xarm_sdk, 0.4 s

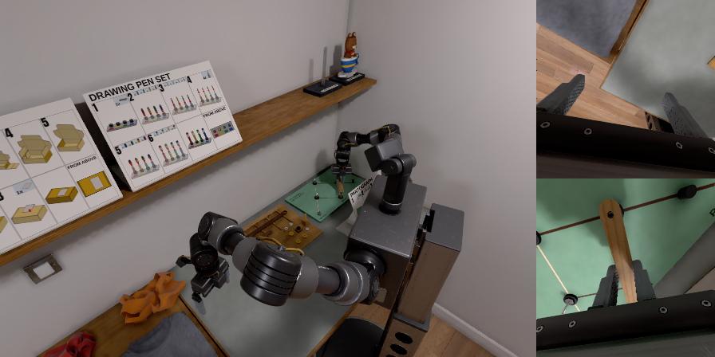R 388 -633 79, 0 0 -100, -89 -46 0, 22. L 447 448 360, 0 0 -100, 0 -100 0, 110. Base. Camera 7 826 1201, 42 -69 -59, -87 -49 -4
right.set_servo_cartesian([388.0, -633.3, 78.8, 179.8, 0.1, -62.3])
right.set_gripper_position(169)
left.set_servo_cartesian([446.9, 448.1, 360.2, -180.0, 0.0, 0.0])
left.set_gripper_position(850)
base.move(0.0, 0.0, 0.0)

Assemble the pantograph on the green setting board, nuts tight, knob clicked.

right.set_servo_cartesian([388.6, -632.5, 76.6, 179.9, 0.1, -62.3])
right.set_gripper_position(1)
left.set_servo_cartesian([446.7, 448.4, 360.3, -180.0, 0.0, 0.0])
base.move(-0.1, 0.0, 0.0)
